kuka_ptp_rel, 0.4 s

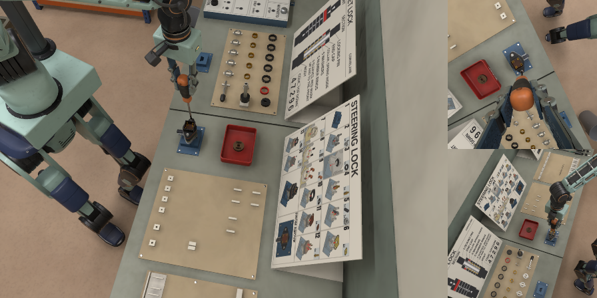R joints 26 30 73 115 -33 59 -34, 372 224 1047, -1 1 -100, -99 -11 0, 31. Torso joints 397. Base. Camera 762 -244 1768, -24 42 -87, 87 50 0

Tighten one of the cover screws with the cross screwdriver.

PTP_REL {A1 -8.01, A2 -6.57, A3 -11.91, A4 -0.11, A5 8.96, A6 -3.57, A7 40.01}
GRIP(21.5)
SET_torso({t1 1.3})
